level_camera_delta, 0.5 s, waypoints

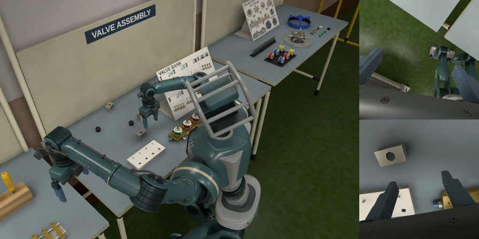R -154 1128 1264, 1 100 -1, 61 0 79, 69. L -347 850 645, 0 100 0, 39 0 92, 110. Base. Camera 2039, 0 66 75, 100 0 0

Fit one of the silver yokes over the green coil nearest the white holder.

R443529487500502501500 L500500500500500500500 B500500500
